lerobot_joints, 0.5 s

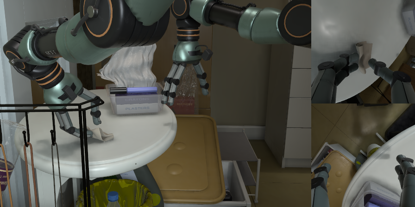R joints 28 -11 73 -10 -101 -87, 559 -154 722, 0 0 -100, 0 100 0, 126, tips 0 -75 146, 12 74 147, -12 74 147. L joints 38 2 43 37 -84 84, 603 129 687, 0 -57 -82, 0 -82 57, 19, tips 0 19 145, 12 -16 147, -12 -17 146. Torso joints 641. Camera -133 576 973, 72 -64 -27, -67 -75 0
{"right_j1.pos": 27.7, "right_j2.pos": -10.9, "right_j3.pos": 73.4, "right_j4.pos": -9.9, "right_j5.pos": -101.3, "right_j6.pos": -86.9, "right_grip.pos": 100, "right_thumb_x.pos": 0.0, "right_thumb_y.pos": -74.9, "right_thumb_z.pos": 145.6, "right_index_x.pos": 11.5, "right_index_y.pos": 73.6, "right_index_z.pos": 146.7, "right_middle_x.pos": -11.5, "right_middle_y.pos": 73.6, "right_middle_z.pos": 146.7, "left_j1.pos": 38.4, "left_j2.pos": 2.4, "left_j3.pos": 43.2, "left_j4.pos": 36.8, "left_j5.pos": -84.0, "left_j6.pos": 83.6, "left_grip.pos": 15, "left_thumb_x.pos": 0.0, "left_thumb_y.pos": 19.1, "left_thumb_z.pos": 145.5, "left_index_x.pos": 11.5, "left_index_y.pos": -16.3, "left_index_z.pos": 146.7, "left_middle_x.pos": -11.5, "left_middle_y.pos": -16.9, "left_middle_z.pos": 146.4, "t1.pos": 640.6}

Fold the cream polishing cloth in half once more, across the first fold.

{"right_j1.pos": 27.7, "right_j2.pos": -10.9, "right_j3.pos": 73.3, "right_j4.pos": -9.8, "right_j5.pos": -101.2, "right_j6.pos": -86.9, "right_grip.pos": 100, "right_thumb_x.pos": 0.0, "right_thumb_y.pos": -74.9, "right_thumb_z.pos": 145.6, "right_index_x.pos": 11.5, "right_index_y.pos": 73.6, "right_index_z.pos": 146.8, "right_middle_x.pos": -11.5, "right_middle_y.pos": 73.6, "right_middle_z.pos": 146.8, "left_j1.pos": 34.1, "left_j2.pos": -1.9, "left_j3.pos": 67.7, "left_j4.pos": 16.6, "left_j5.pos": -101.0, "left_j6.pos": 94.4, "left_grip.pos": 38, "left_thumb_x.pos": 0.0, "left_thumb_y.pos": 33.2, "left_thumb_z.pos": 145.7, "left_index_x.pos": 11.5, "left_index_y.pos": -32.6, "left_index_z.pos": 147.3, "left_middle_x.pos": -11.5, "left_middle_y.pos": -31.8, "left_middle_z.pos": 146.9, "t1.pos": 640.6}
